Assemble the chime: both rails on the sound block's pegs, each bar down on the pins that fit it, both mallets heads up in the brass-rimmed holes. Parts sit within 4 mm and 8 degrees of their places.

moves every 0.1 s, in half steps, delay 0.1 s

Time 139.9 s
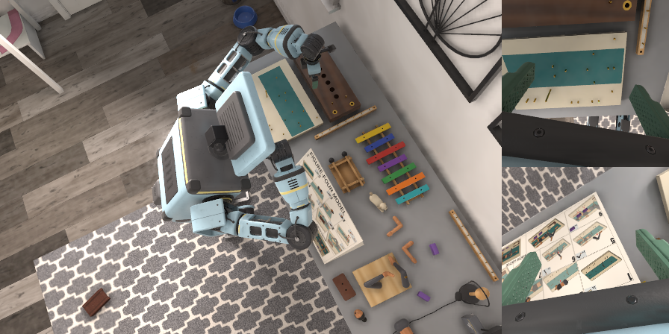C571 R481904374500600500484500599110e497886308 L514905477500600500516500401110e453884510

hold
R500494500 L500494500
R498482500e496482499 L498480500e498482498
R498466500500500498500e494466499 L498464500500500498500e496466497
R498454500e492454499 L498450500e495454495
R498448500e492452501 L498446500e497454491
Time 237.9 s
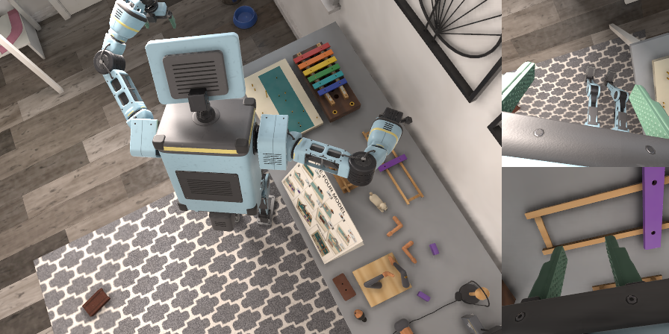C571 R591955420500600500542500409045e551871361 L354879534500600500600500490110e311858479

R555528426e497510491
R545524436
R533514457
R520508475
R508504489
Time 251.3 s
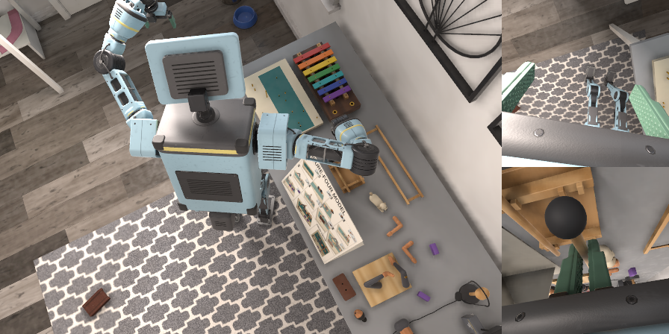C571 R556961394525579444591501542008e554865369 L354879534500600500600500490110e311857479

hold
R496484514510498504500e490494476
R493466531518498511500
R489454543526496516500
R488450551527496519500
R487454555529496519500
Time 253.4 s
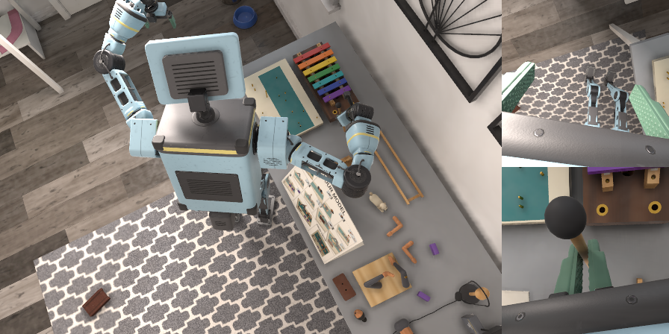C571 R543940446468587538581504559008e546875351 L354879534500600500600500490110e311857479

R487470553531496519500
R486470550529494519500
R486488546526496516500
R490512537522498514500
R495530519513498508500e504528513
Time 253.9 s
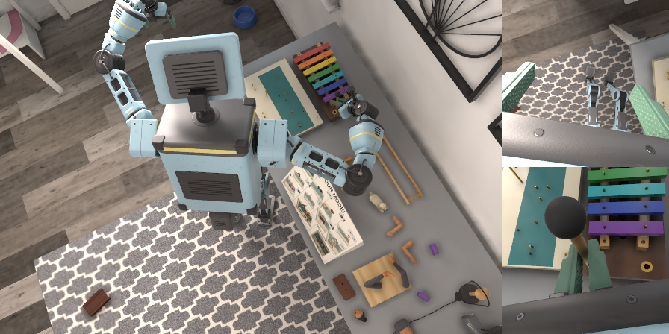C571 R539934460453567557578501563008e548883355 L354879534500600500600500490110e311857479

R499536506
R500524500
hold
R500502498
hold
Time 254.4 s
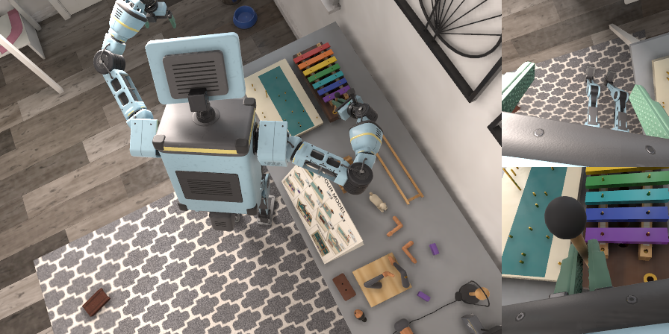C571 R539940463450562561577500564008e549886357 L354879534500600500600500490110e311857479

hold
R500504500
R500510500
R500512500
R500514500
R500516500
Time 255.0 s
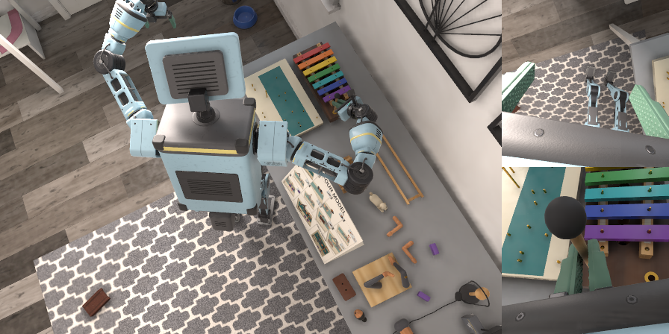C571 R539942463450562561577500564008e549887357 L354879534500600500600500490110e311857479

R500514500
R500508500
hold
hold
R500512500
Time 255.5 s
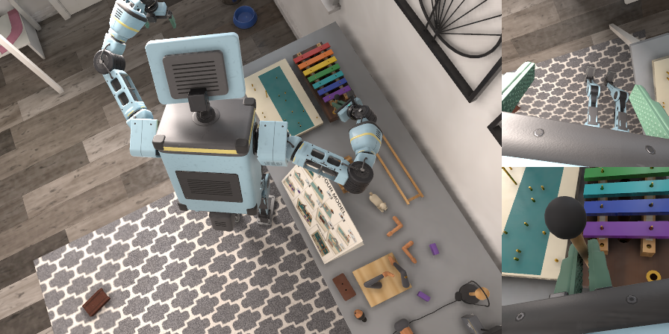C571 R539945463450562561577500564008e550887358 L354879534500600500600500490110e311857479

R500524500
R500528500
R500526500
R500520500
R500512500
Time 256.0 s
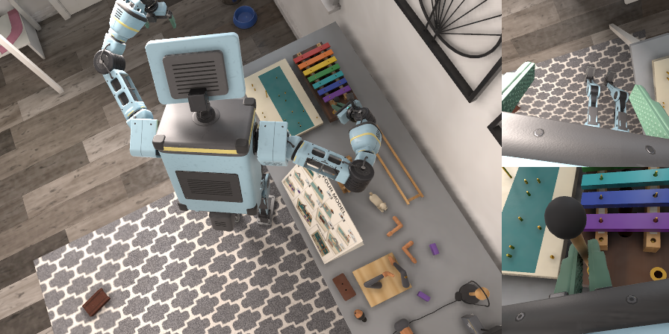C571 R539951463450562561577500564008e550888360 L354879534500600500600500490110e311857479

hold
R500502500500500502527
hold
R500500500500500500500
hold
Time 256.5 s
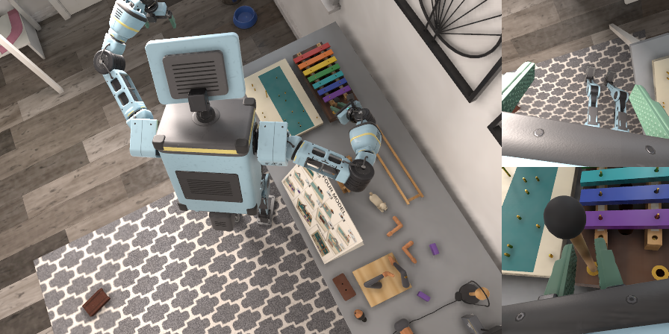C571 R539952463449562561577500564029e551888360 L354879534500600500600500490110e311857479

hold
hold
hold
hold
hold
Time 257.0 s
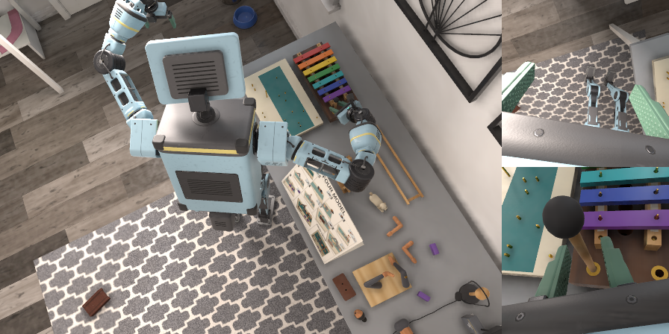C571 R539952463450562561577500564035e551888360 L354879534500600500600500490110e311857479

hold
hold
hold
hold
hold
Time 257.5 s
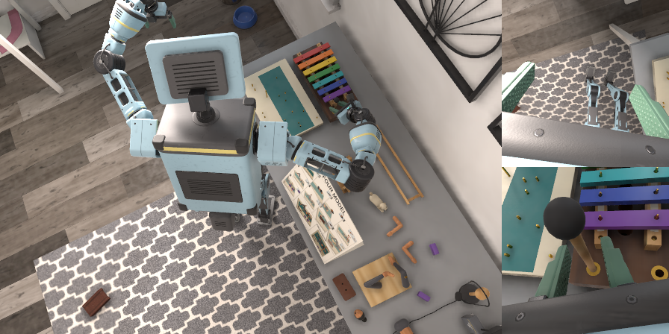C571 R539952463450562561577500564035e551888360 L354879534500600500600500490110e311857479

hold
R510486485
R523472469
R530470454494500497500e480496462
R527478446486500496500
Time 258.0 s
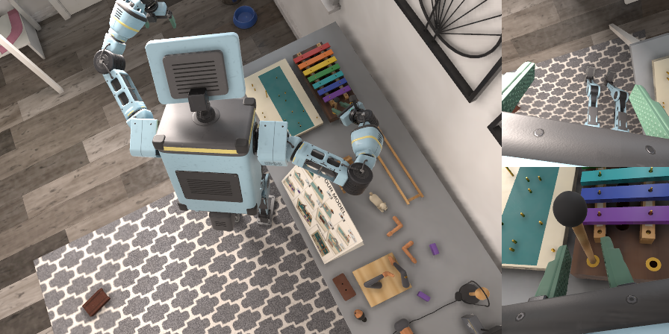C571 R542948458450562560577500564035e549888357 L354879534500600500600500490110e311857479

R515500446477498492500
R502522452469498489500
R493532454466498486500
R491530454464498486503
R493524454466500486500e505472507
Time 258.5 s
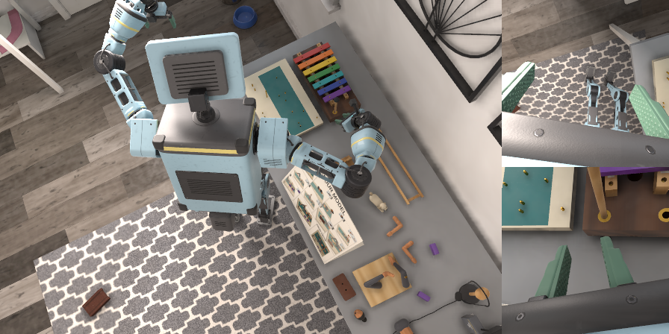C571 R544951444456580541577509563035e547880353 L354879534500600500600500490110e311857479

R493520454466500486495e505476507
R494516452466498486500e506474511
R492516452466498486497e506476515
R493508454466498486500e506478515
R494506452466498486500e507482517
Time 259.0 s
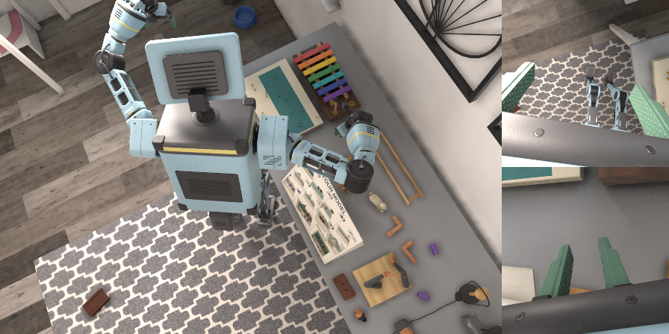C571 R542956431467594512578519559030e548872355 L354879534500600500600500490110e311857479

R494504452465500488500e507484517
R494506450463500488500e509488522
R494508452464498486500e510492524
R491510454466498486497e512494526
R492512452466498486500e514498529
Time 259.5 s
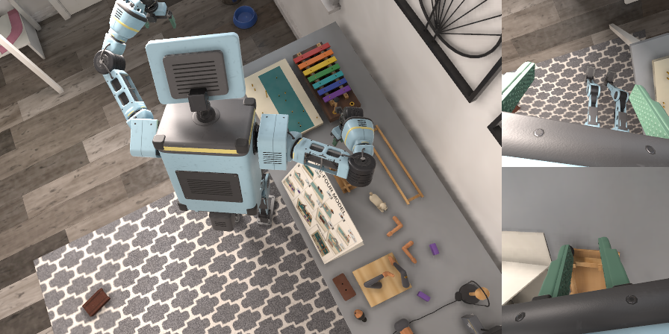C571 R540957418480596480581528552030e550868360 L354879534500600500600500490110e311857479

R494514452466498486500e515502531
R494516452465500488500
R494516452465500488500
R495514457468498487500
R494514465473498490500
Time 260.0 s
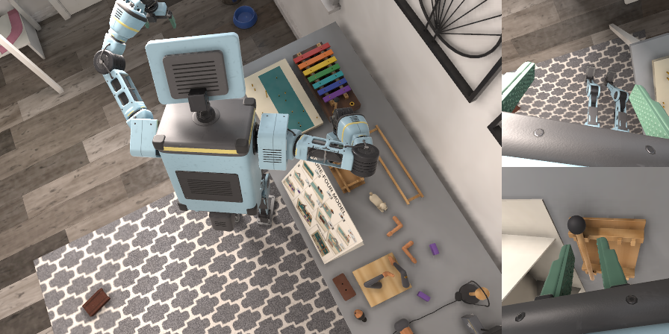C571 R538961405491586450584533543027e554869369 L354879534500600500600500490110e311857479

R495508479485500493500
hold
hold
hold
R502510488
R506522473500500502500
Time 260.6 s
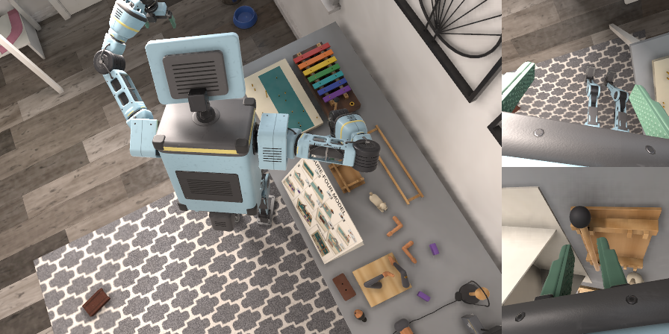C571 R537963401495581442585534540027e556871374 L354879534500600500600500490110e311857479

R508528461
R509530459
R508526463
R507520469
R504516474e498500489
